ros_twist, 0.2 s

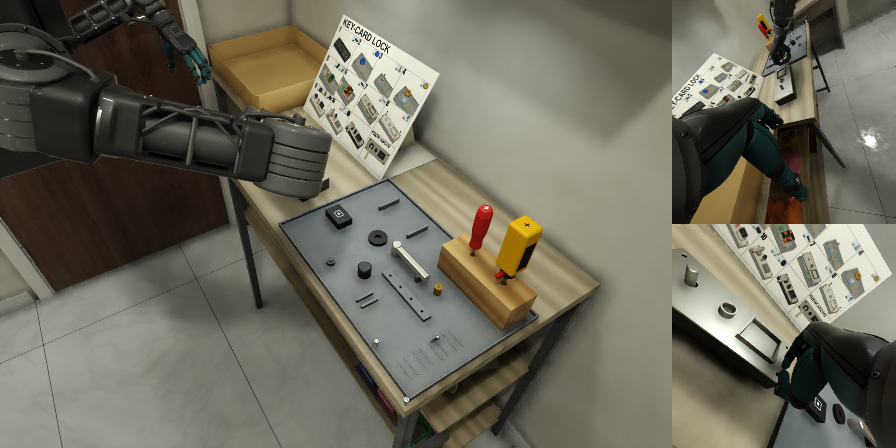R 484 -87 49, 4 -18 -98, 99 16 1, 0, tips 18 35 106, 19 54 108, 6 45 66, -10 42 58. L 375 397 153, 0 0 -100, -42 91 0, 96, tips 15 12 123, 21 -106 124, 4 -106 125, -13 -107 122. Base. Camera 93 -871 783, 37 60 -71, 85 -53 -1

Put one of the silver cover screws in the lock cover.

right_twist: {linear: {x: 0.000, y: 0.000, z: 0.000}, angular: {x: 0.00, y: 0.00, z: 0.00}}
right_gripper: {position: 0.000}
right_thumb: {thumb_x: 0.000, thumb_y: 0.000, thumb_z: 0.000}
right_index: {index_x: 0.000, index_y: 0.000, index_z: 0.000}
right_middle: {middle_x: 0.000, middle_y: 0.000, middle_z: 0.000}
right_ring: {ring_x: 0.000, ring_y: 0.000, ring_z: 0.000}
left_twist: {linear: {x: 0.000, y: 0.000, z: 0.000}, angular: {x: 0.00, y: 0.00, z: 0.00}}
left_gripper: {position: 0.096}
left_thumb: {thumb_x: 0.000, thumb_y: 0.000, thumb_z: 0.000}
left_index: {index_x: 0.000, index_y: 0.000, index_z: 0.000}
left_middle: {middle_x: 0.000, middle_y: 0.000, middle_z: 0.000}
left_ring: {ring_x: 0.000, ring_y: 0.000, ring_z: 0.000}
cmd_vel: {linear: {x: 0.000, y: 0.000}, angular: {z: 0.00}}
